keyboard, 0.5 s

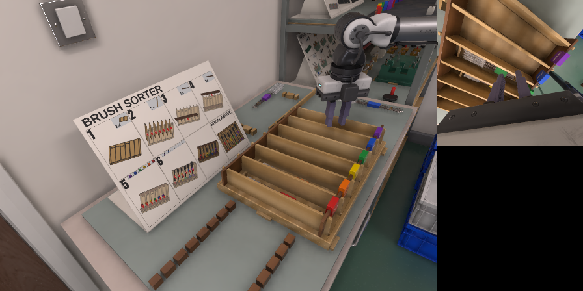R 275 365 584, -1 100 0, 100 1 6, 24. Base. Camera 1308, -6 58 81, 99 10 0

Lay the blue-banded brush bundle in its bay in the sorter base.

> d41 r1 w43 e20 z3
